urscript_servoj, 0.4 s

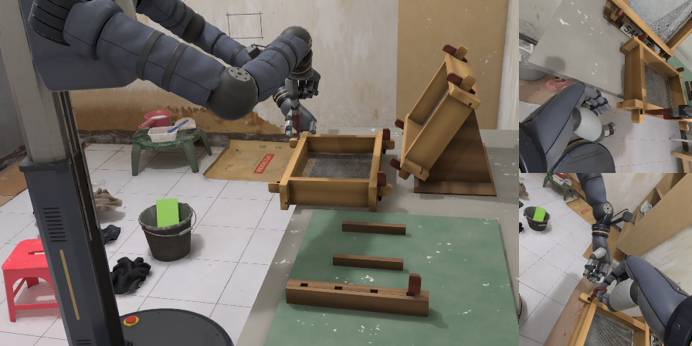R joints 60 12 -75 88 70 -58 -10, 471 126 947, -5 4 -100, 18 98 3, 0, tips 16 36 124, 16 55 125, 7 45 63, -10 43 56, -22 41 51. L joints 27 57 -60 86 -58 34 -161, 469 197 844, -24 -90 -37, -86 3 50, 24, tips 15 -27 124, 21 -67 125, 4 -66 125, -13 -67 122, -28 -69 109. Torso joints 772. Camera 472 -1287 1413, -7 91 -41, 100 4 -8
servoj([1.0549, 0.2034, -1.3142, 1.5304, 1.2192, -1.0196, -0.1737]) # right
rq_move(255) # right
set_thumb([0.016, 0.036, 0.124]) # right
set_index([0.016, 0.055, 0.125]) # right
set_middle([0.007, 0.045, 0.063]) # right
set_ring([-0.010, 0.043, 0.056]) # right
set_little([-0.022, 0.041, 0.051]) # right
servoj([0.4793, 0.9927, -1.0461, 1.5009, -1.0036, 0.5940, -2.8085]) # left
rq_move(191) # left
set_thumb([0.015, -0.027, 0.124]) # left
set_index([0.021, -0.067, 0.125]) # left
set_middle([0.004, -0.066, 0.125]) # left
set_ring([-0.013, -0.067, 0.122]) # left
set_little([-0.028, -0.069, 0.109]) # left
set_torso([0.772])

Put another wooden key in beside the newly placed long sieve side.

servoj([1.0422, 0.2103, -1.3182, 1.5262, 1.2156, -1.0079, -0.1865]) # right
set_thumb([0.016, 0.042, 0.122]) # right
set_index([0.017, 0.047, 0.122]) # right
set_ring([-0.010, 0.043, 0.057]) # right
rq_move(190) # left
